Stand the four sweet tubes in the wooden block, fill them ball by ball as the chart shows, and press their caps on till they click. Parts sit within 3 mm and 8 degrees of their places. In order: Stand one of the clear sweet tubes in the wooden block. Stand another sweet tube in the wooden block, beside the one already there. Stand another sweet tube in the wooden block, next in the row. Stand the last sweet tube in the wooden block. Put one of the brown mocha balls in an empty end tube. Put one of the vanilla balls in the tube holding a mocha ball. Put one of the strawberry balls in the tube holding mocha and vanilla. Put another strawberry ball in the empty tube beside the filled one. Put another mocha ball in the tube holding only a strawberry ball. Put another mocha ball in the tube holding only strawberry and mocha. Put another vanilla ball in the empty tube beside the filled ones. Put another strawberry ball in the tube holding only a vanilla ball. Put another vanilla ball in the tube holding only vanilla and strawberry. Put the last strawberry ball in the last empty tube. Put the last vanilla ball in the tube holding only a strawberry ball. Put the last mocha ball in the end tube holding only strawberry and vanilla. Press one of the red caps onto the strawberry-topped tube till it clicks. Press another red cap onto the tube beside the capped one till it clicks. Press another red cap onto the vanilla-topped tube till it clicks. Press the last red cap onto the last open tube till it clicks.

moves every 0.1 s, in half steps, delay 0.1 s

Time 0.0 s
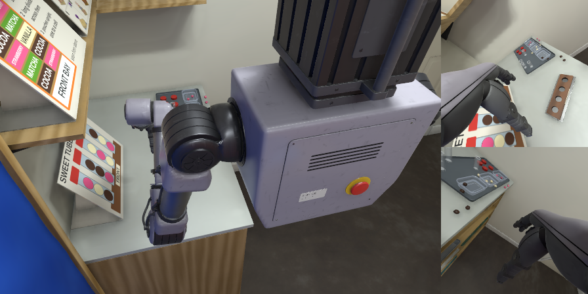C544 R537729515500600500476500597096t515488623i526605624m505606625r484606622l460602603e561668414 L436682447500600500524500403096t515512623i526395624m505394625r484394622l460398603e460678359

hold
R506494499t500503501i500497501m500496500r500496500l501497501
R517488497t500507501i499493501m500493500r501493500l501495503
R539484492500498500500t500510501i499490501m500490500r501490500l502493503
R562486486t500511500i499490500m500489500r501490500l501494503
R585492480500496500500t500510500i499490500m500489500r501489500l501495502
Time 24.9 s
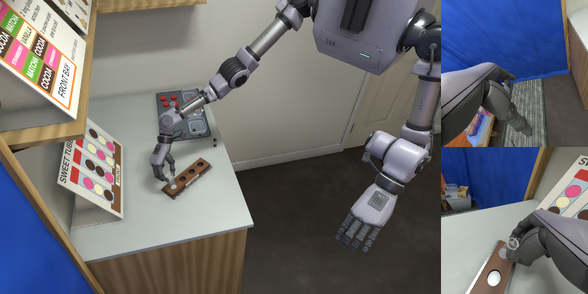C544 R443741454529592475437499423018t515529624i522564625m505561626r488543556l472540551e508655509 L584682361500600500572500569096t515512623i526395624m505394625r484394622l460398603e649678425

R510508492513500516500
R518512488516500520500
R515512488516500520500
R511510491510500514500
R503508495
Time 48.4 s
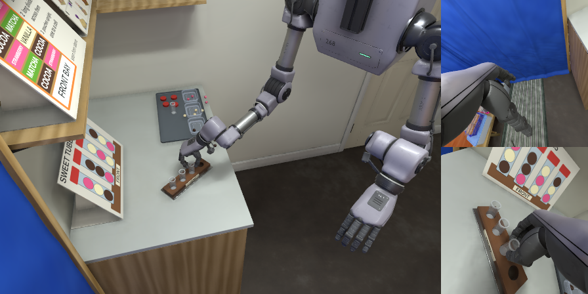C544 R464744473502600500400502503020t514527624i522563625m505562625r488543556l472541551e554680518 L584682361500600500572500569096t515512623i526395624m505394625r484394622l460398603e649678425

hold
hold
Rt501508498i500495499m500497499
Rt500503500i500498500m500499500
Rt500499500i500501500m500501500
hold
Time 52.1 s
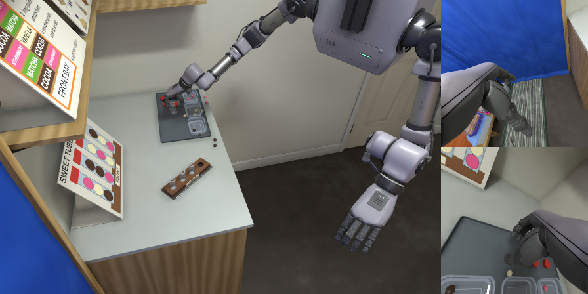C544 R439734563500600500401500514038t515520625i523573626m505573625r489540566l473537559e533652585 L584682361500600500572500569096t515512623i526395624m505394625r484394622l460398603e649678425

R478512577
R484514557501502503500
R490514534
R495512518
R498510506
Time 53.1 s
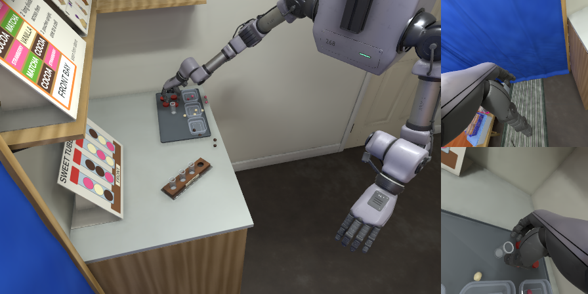C544 R433738581500600500401500516038t515520625i523573626m505573625r489540566l473537559e530651584 L584682361500600500572500569096t515512623i526395624m505394625r484394622l460398603e649678425

R499516502
R500526500
R498530499
R498526499
R500516500
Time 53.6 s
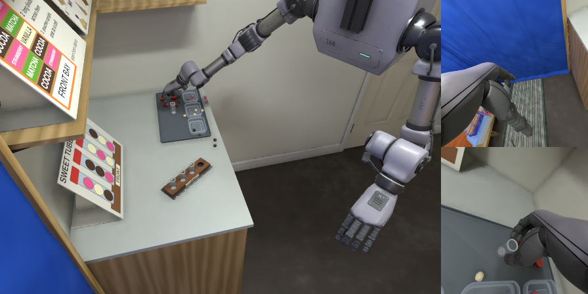C544 R433743581500600500401500516038t515520625i523573626m505573625r489540566l473537559e529654579 L584682361500600500572500569096t515512623i526395624m505394625r484394622l460398603e649678425

R502508501
hold
hold
hold
Rt500504500i500496500m500496500
Rt500506500i499494500m500495500
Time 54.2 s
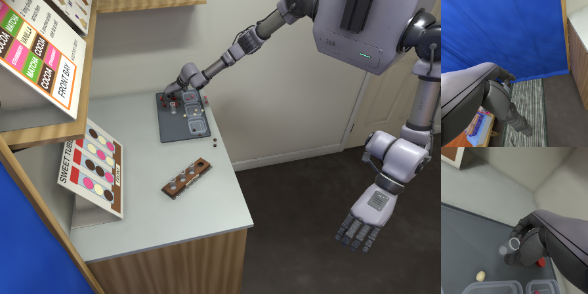C544 R433745581500600500401500516038t515520625i523573626m505573625r489540566l473537559e529656576 L584682361500600500572500569096t515512623i526395624m505394625r484394622l460398603e649678425

Rm500495500
Rt500505500i499494500m500494500
Rt500505500i499494500m500495500
Rt500505500i499494500m500494500
Rt500500499i500499500m500494500
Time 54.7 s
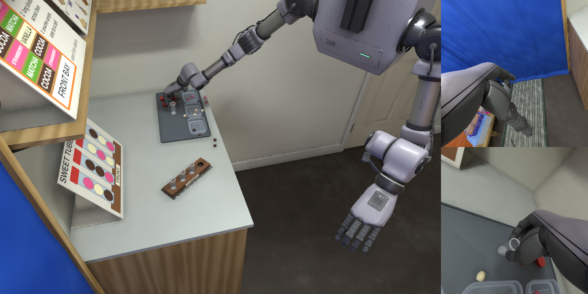C544 R433745581500600500401500516022t515527625i522565626m505565626r489540566l473537559e529656576 L584682361500600500572500569096t515512623i526395624m505394625r484394622l460398603e649678425

Rt501504499i500497499m500498499
Rt501510497i500495498m500497498r500500498l500500499
Rt501514497i500494498r500500497l500500497
Rt501512497m500496498
Rr500500497
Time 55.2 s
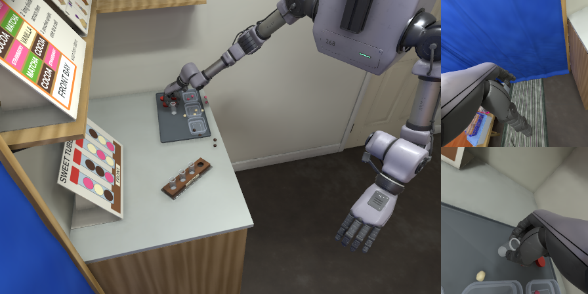C544 R433745581500600500401500516020t515528624i522564625m505563625r489540564l473537557e529656576 L584682361500600500572500569096t515512623i526395624m505394625r484394622l460398603e649678425

R499496502i499493498m500495498r500500497l500500498
R499488502l500500498
R499478502t501511497r500500497l500500498
R500472500l500501498
R500472500t501512497r500501497l500501498
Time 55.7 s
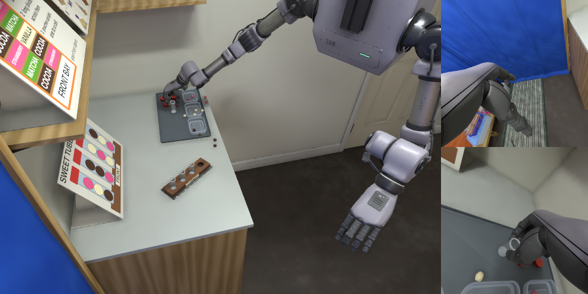C544 R433742582499600500401499516020t515528624i522563625m505563625r489540560l473537554e529655579 L584682361500600500572500569096t515512623i526395624m505394625r484394622l460398603e649678425

R500478500r500501497l500501498
R500486500m500494498l500501498
Rt502513497r500501498
Ri499492498l500501499
Rr500502499l500501499
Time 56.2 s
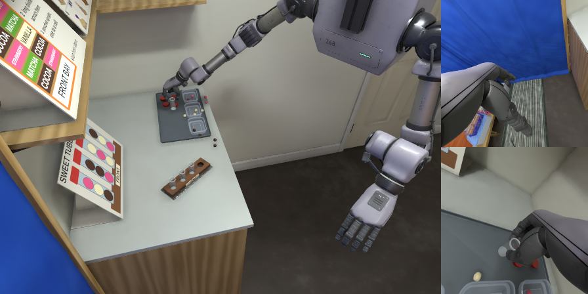C544 R433738582500600500401500516020t515529624i522563625m505563625r488542556l472539551e529651583 L584682361500600500572500569096t515512623i526395624m505394625r484394622l460398603e649678425

hold
R502494494t502514496m500494497
R505486484
R514482468498500499500t502515496
R525482444
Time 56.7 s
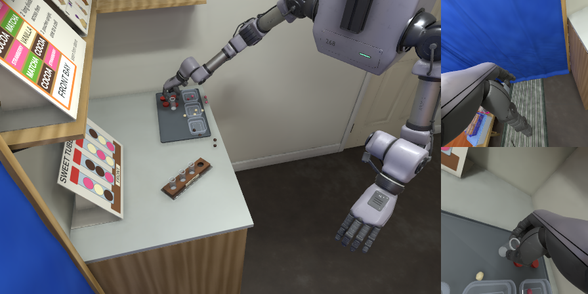C544 R434736579499600500401500516019t515529624i522563626m505563625r488543555l472540551e530650585 L584682361500600500572500569096t515512623i526395624m505394625r484394622l460398603e649678425

R536488420496500499500
R544492404493500500500
R545494398493500500500
R544496397492500502500
R546498394492498502500
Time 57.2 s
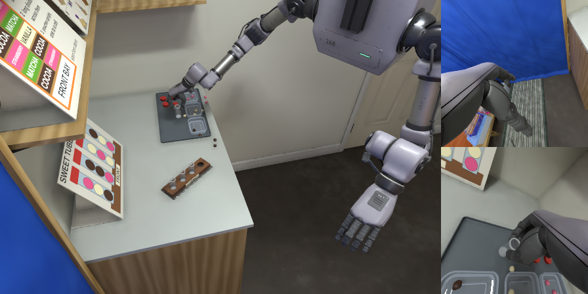C544 R444733557499600496401500516019t515529624i522563626m505563625r488543555l472540551e536651587 L584682361500600500572500569096t515512623i526395624m505394625r484394622l460398603e649678425

R548498395492498502500
R547496397493500500500
R548496395491500499500
R545496395490500501500
R544498397492500502500
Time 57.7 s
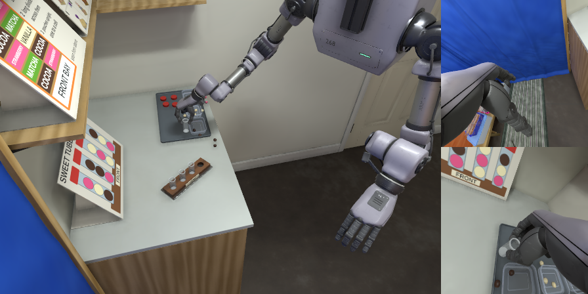C544 R456732529498599488401500516019t515529624i522563626m505563625r488543555l472540551e546663578 L584682361500600500572500569096t515512623i526395624m505394625r484394622l460398603e649678425

R545498395493500500500
R547498397493500500500
R545498398493500500500
R545500398494498501500
R538504410494498501500
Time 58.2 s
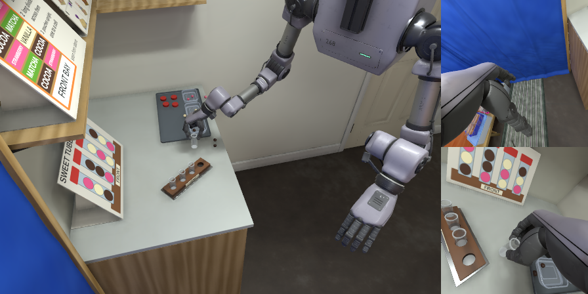C544 R467732501497598482401500516019t515529624i522563626m505563625r488543555l472540551e559677556 L584682361500600500572500569096t515512623i526395624m505394625r484394622l460398603e649678425

R532508425494500501500
R524512449
R515512469
R507510486
R502506494
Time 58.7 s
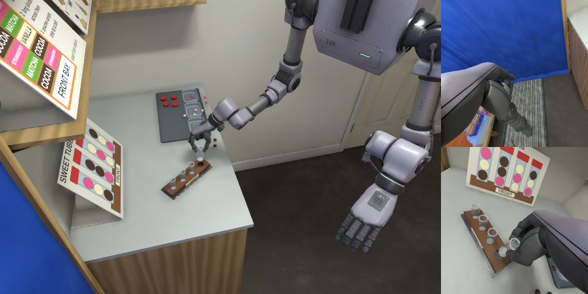C544 R474734486496598480401499516019t515529624i522563626m505563625r488543555l472540551e567681539 L584682361500600500572500569096t515512623i526395624m505394625r484394622l460398603e649678425

R498506499
R499502502
R500500500
hold
hold
R499514497496500499500
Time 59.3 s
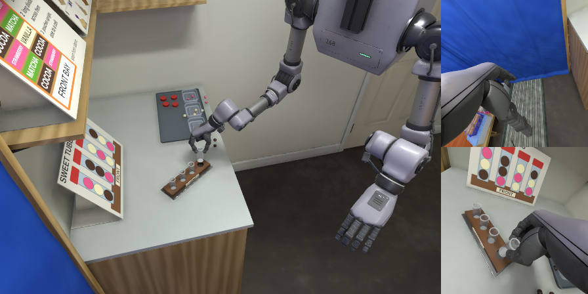C544 R474735486496598479401499516019t515529624i522563626m505563625r488543555l472540551e568681538 L584682361500600500572500569096t515512623i526395624m505394625r484394622l460398603e649678425

R498526496493500500500
R499528497493500500500
R500520500
R501512506
R500506507
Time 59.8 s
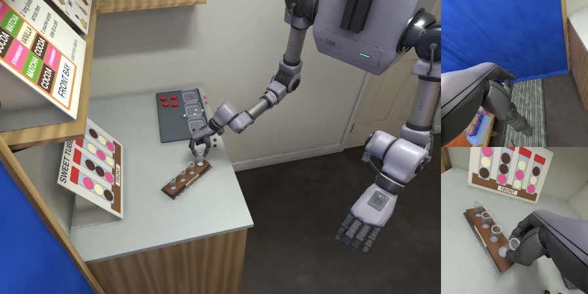C544 R474740485496597475401500516019t515529624i522563626m505563625r488543555l472540551e567681539 L584682361500600500572500569096t515512623i526395624m505394625r484394622l460398603e649678425

R500506507502500501500
R502504504506500499500
R501504496513500499500
R499506487521500497500
R498512482527500496500
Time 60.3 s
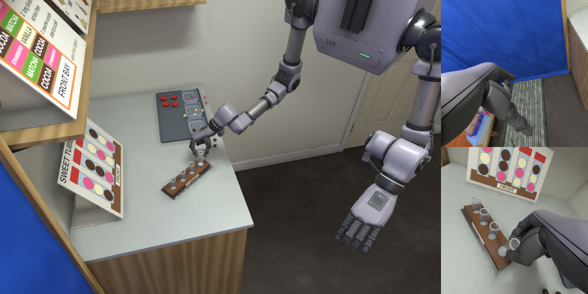C544 R474741486497598480401500516019t515529624i522563626m505563625r488543555l472540551e567681538 L584682361500600500572500569096t515512623i526395624m505394625r484394622l460398603e649678425

R496514481525500495500
R497512486516500498500
R499508494
R502506501
hold
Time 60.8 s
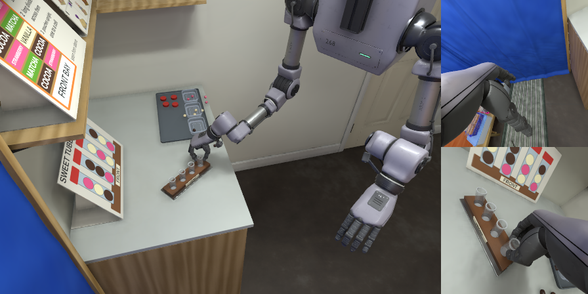C544 R474744483499600496401500516019t515529624i522563626m505563625r488543555l472540551e564681528 L584682361500600500572500569096t515512623i526395624m505394625r484394622l460398603e649678425

hold
Rt501511497i500493498m500496499
Rt500504499i500498499m500498499
Rt500499500i500501500m500501500
hold
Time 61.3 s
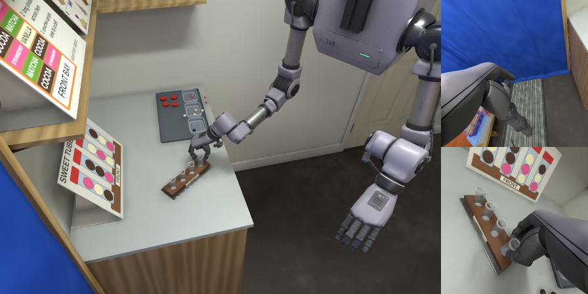C544 R474744483499600496401500516021t515528624i522564625m505564625r488543555l472540551e564681528 L584682361500600500572500569096t515512623i526395624m505394625r484394622l460398603e649678425

Rt500499500i500501500m500501500
Ri500501500m500501500
Rt500497500i500503500m500503500
Rt500494500i501508500m500506500r500499503l500499503
Rt500492500i501509500m500508500r500499505l500499504
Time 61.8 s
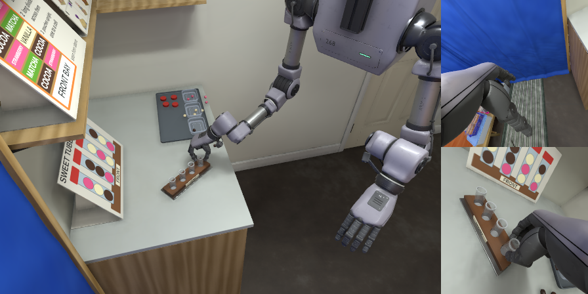C544 R474744483499600496401500516026t515525624i522567626m505567625r488543555l472540551e564681528 L584682361500600500572500569096t515512623i526395624m505394625r484394622l460398603e649678425

Rt500495500r500499505l500499504
Rr500499505l500499505
Rr500499505l500499504
R500498500r500499504l500499504
R500490500r500499503
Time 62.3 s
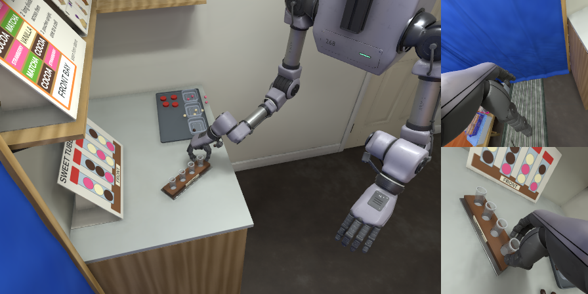C544 R474744483499600496401500516040t514519624i523575626m505574625r489541564l473538558e564681528 L584682361500600500572500569096t515512623i526395624m505394625r484394622l460398603e649678425

R500482500r500499502
R500470500
R500464500
R500468500
R500478500
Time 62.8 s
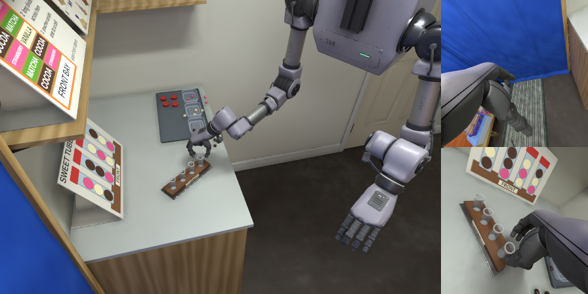C544 R473738483499600496401500516040t514519624i523575626m505574625r489540566l473538559e565681528 L584682361500600500572500569096t515512623i526395624m505394625r484394622l460398603e649678425

R500490500
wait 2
Rt500499500i500501500
Rt501493501i501509501m500492497
Rt501482501i502519501m500478480
Rt501476500i503525499m500471460
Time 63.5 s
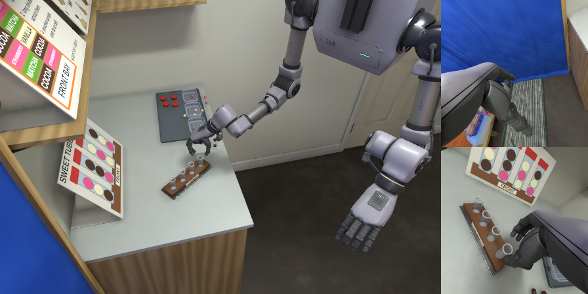C544 R474736483499600496401500516042t515517625i523577626m505572625r489540566l473538559e565681528 L584682361500600500572500569096t515512623i526395624m505394625r484394622l460398603e649678425

Rt500477498m500480456
Rt500485497i501512498
Rm500498490
Rt500497499m500500496
Rm500500498
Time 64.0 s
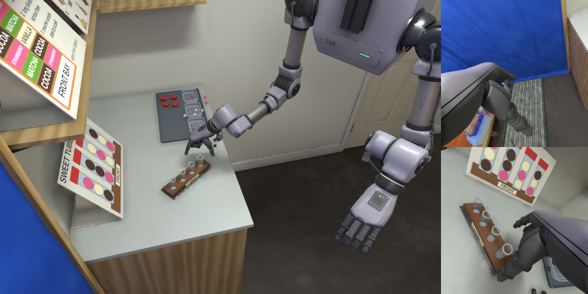C544 R473736483499600496401500516070t515489623i526605625m505543576r489540566l473538559e565681528 L584682361500600500572500569096t515512623i526395624m505394625r484394622l460398603e649678425

hold
hold
R503496507t500507502i500498501
R507492514t500511501i500495501
R512496525501500498500t500513501i499492501
R514502533t500512500i499491500
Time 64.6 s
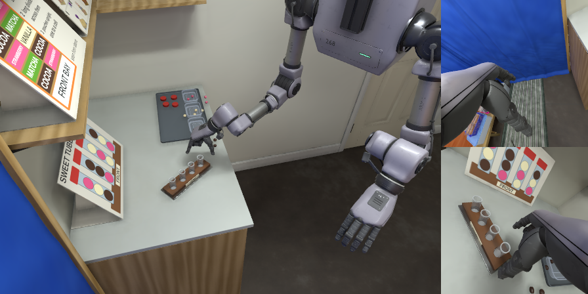C544 R475735485499600496401500516060t515496624i525600626m505544574r489540566l473538559e566681530 L584682361500600500572500569096t515512623i526395624m505394625r484394622l460398603e649678425

R519508544503500499500t500511500i500494499
R524512551t500511500
R526518558t500511500i500496499
R526522563503500499500t500511500i500493500
R528524564t500510500i499490500
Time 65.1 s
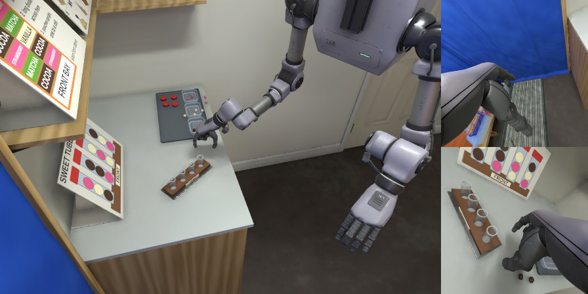C544 R480738498500600497401500516038t515513624i524589626m505544574r489540566l473538559e571680541 L584682361500600500572500569096t515512623i526395624m505394625r484394622l460398603e649678425

R529526562503500499500t500508500i499489500
R526526558t500507500i499489500
R522526553t500506500i499489500
R519524544502500501500t500502500i499489500
R516524534t500502500i500494500
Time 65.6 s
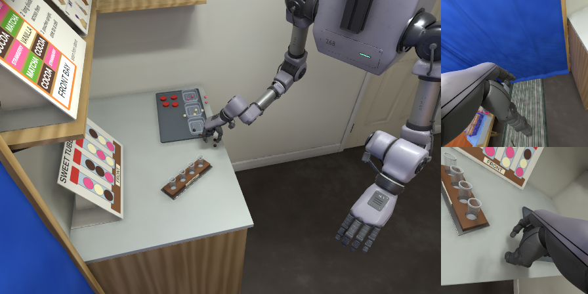C544 R487744513500600499401500516018t515525624i523572626m505544574r489540566l473538559e576677555 L584682361500600500572500569096t515512623i526395624m505394625r484394622l460398603e649678425

R512518522t500503500i500494500
R507514514501500498500t500504499i500495499m500500499r500500499
R503510507t499500500i500498500m500500499r500499500
R501508503t500501500m500500501r500499500
R501504503m500500501r500500501
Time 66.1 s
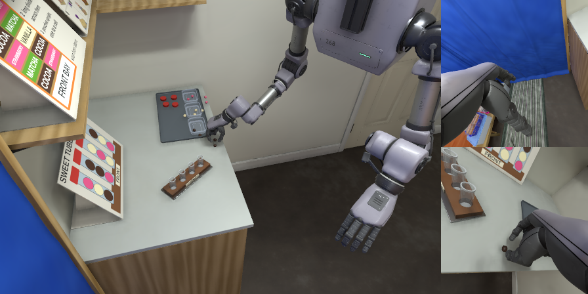C544 R489749518500600500401500516012t515527624i522565626m505544574r489540566l473538559e578675559 L584682361500600500572500569096t515512623i526395624m505394625r484394622l460398603e649678425

Rt500501500
R500502500r500501500
hold
hold
hold
R499506497
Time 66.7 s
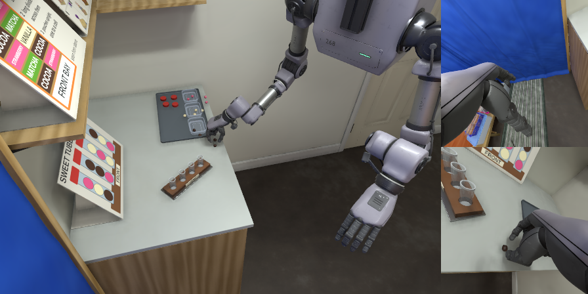C544 R490749518500600500401500516011t515528624i522566626m505543575r489540566l473538559e578675559 L584682361500600500572500569096t515512623i526395624m505394625r484394622l460398603e649678425

R499514497
R499524497
R501530498
R501526498
R500518500
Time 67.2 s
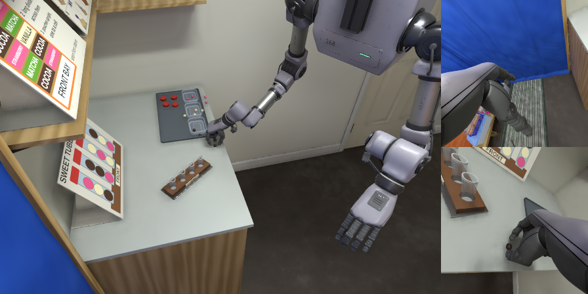C544 R489754518500600500401500516011t515528624i522566626m505543575r489540566l473538559e577676557 L584682361500600500572500569096t515512623i526395624m505394625r484394622l460398603e649678425

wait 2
R500500500
hold
Rt500501500i500497500
Rt500505500i499494500
Ri499494500
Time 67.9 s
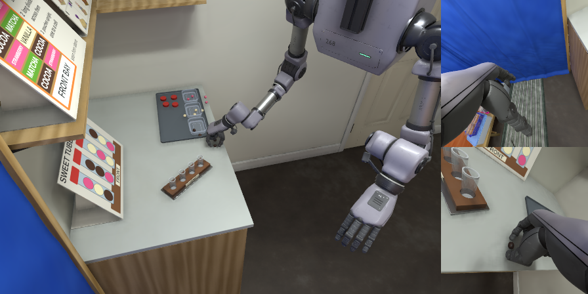C544 R489756518500600500401500516011t515528624i522565626m505543575r489540566l473538559e576677556 L584682361500600500572500569096t515512623i526395624m505394625r484394622l460398603e649678425

Rt500504500i499493499
Rt500504500i499493499
Rt500501499i500497499
Rt501505498i500495498m500500498r500500498l500500499
Rt501506498m500500497r500500497l500500497
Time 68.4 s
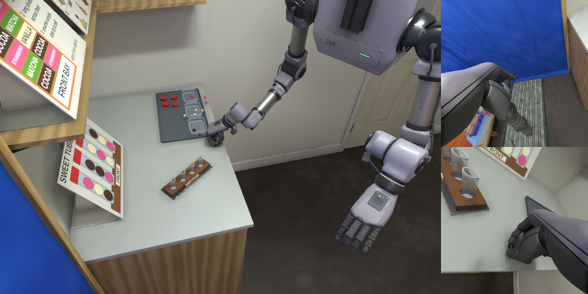C544 R489756518500600500401500516004t515532625i521558626m505543575r489540566l473538559e576677556 L584682361500600500572500569096t515512623i526395624m505394625r484394622l460398603e649678425

Rt501507499i499495499m500500497
Rm500500497r500500497
Ri499494498m500500497r500500497l500501498
R500494500m500500497
R500484500m500500497r500501498l500501498
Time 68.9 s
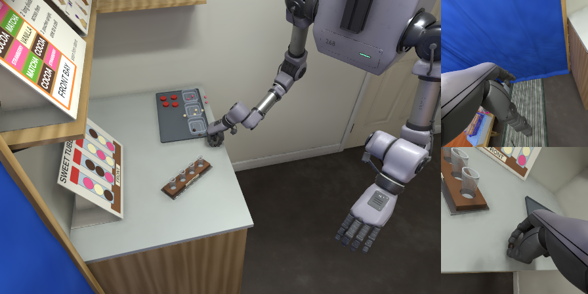C544 R489756518500600500401500516003t514533624i521558626m505544570r489540562l473538556e576677556 L584682361500600500572500569096t515512623i526395624m505394625r484394622l460398603e649678425

R500474500
R500470500m500500498r500501499
R502474501
R502482501
R500492500
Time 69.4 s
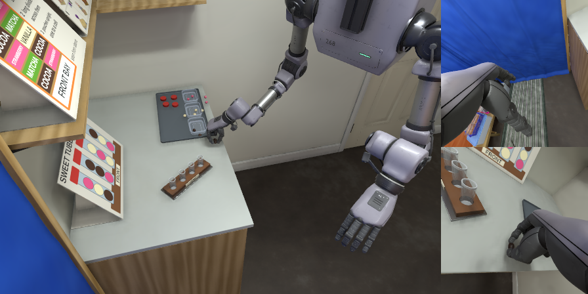C544 R489750518500600500401500516003t514533625i521558626m505544567r488542560l473539554e578676558 L584682361500600500572500569096t515512623i526395624m505394625r484394622l460398603e649678425

hold
hold
hold
R500496500
R500492500
R500492500
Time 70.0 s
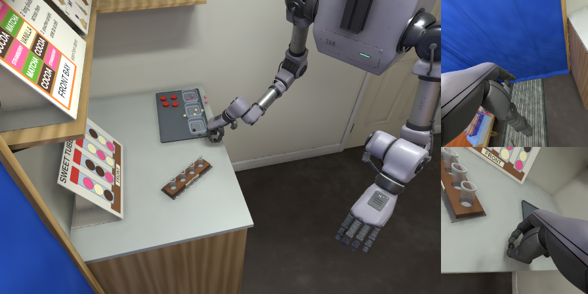C544 R489749518500600500401500516003t514533625i521558626m505544566r488542560l473539554e578676559 L584682361500600500572500569096t515512623i526395624m505394625r484394622l460398603e649678425

hold
Rt502507498r500500499l500500499
hold
R500498500
R498490496
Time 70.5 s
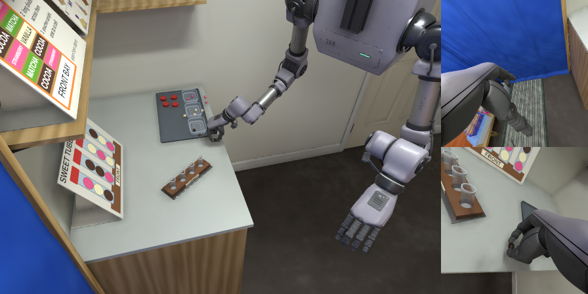C544 R489748518500600500401500516002t515533624i521558626m505544566r488542559l473539553e578675559 L584682361500600500572500569096t515512623i526395624m505394625r484394622l460398603e649678425

R494478491
R482466473
R470462454
R457466431
R449474418
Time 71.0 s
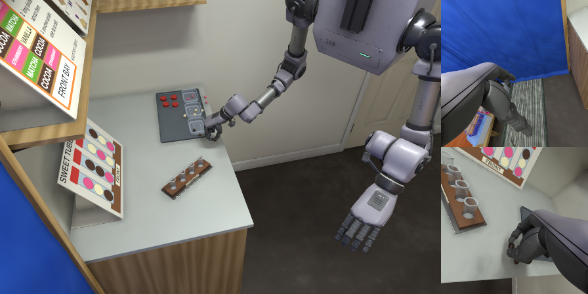C544 R486741513500600500401500516002t515533624i521558626m505544566r488542559l473539553e576677556 L584682361500600500572500569096t515512623i526395624m505394625r484394622l460398603e649678425

R445480413
R444484410
R442486409
R442486409
R445486413
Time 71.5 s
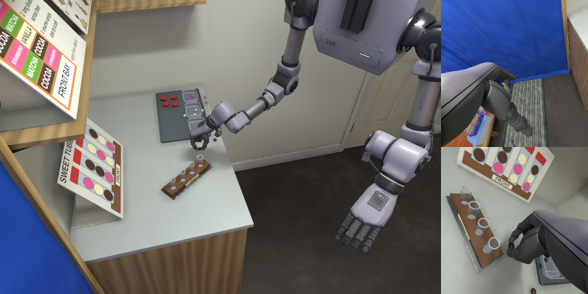C544 R471736490501600500401500516002t515533624i521558626m505544566r488542559l473539553e563681533 L584682361500600500572500569096t515512623i526395624m505394625r484394622l460398603e649678425

R443486412
R441486411
R445490413499500502500
R448496415
R452502420
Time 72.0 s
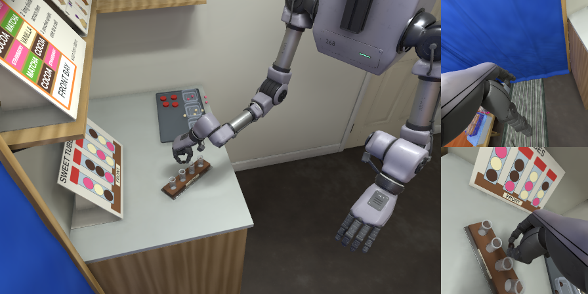C544 R456733467500600500401500516002t515533624i521558626m505544566r488542559l473539553e547677510 L584682361500600500572500569096t515512623i526395624m505394625r484394622l460398603e649678425

R461512439
R473522458
R485522478
R494516491
R498510499
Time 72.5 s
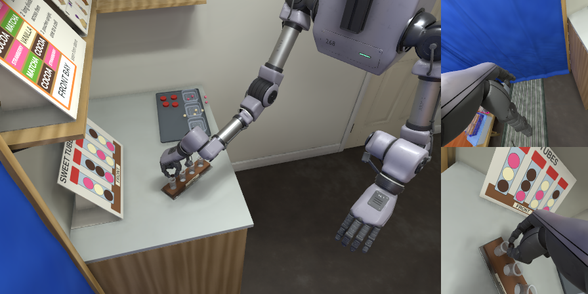C544 R447737453500600500401500516002t515533624i521558626m505544566r488542559l473539553e535668496 L584682361500600500572500569096t515512623i526395624m505394625r484394622l460398603e649678425

R500508500
hold
hold
hold
Rt501503499i500497499
Rt500499500i500499500
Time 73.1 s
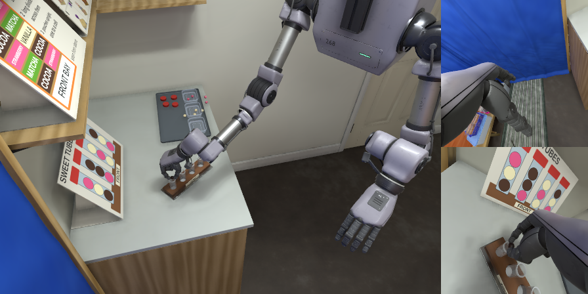C544 R447738453500600500401500516002t515533624i521558626m505544566r488542559l473539553e535667495 L584682361500600500572500569096t515512623i526395624m505394625r484394622l460398603e649678425

Ri500501500
hold
Rt500499500i500501500
Ri500501500
Rt500495500i500505500
